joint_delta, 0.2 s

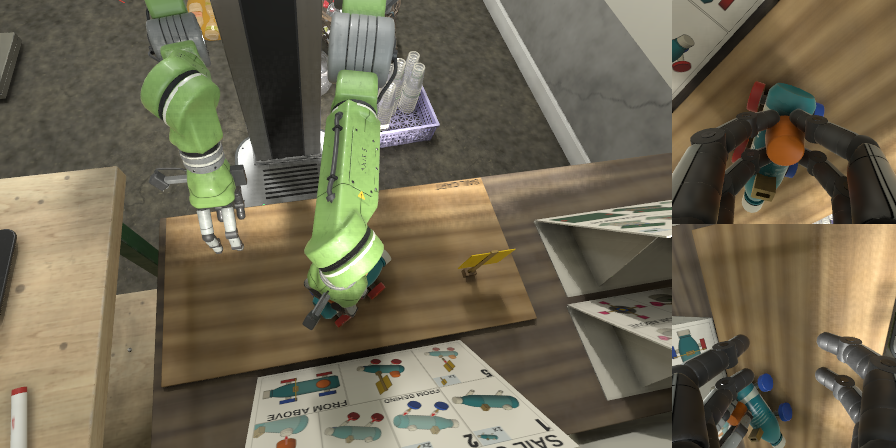R joints -11 -22 72 72 131 128 -35, 528 -130 162, 34 0 -94, -94 4 -34, 60, tips 18 -38 147, 18 38 146, -18 38 146, -18 -38 147. L joints -15 47 29 16 36 -112 99, 663 44 104, 0 0 -100, -67 -74 0, 8, tips 19 12 145, 18 -12 145, -18 -11 145, -18 12 145. Torso joints 659. Base. Camera 798 -10 740, -39 12 -91, 18 98 5

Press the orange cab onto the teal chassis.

R500500500500500500500501t500500500i500500500m500500500r500500500 L500500498500499502499492t500500499i500501499m501501499r501499499 B500500500
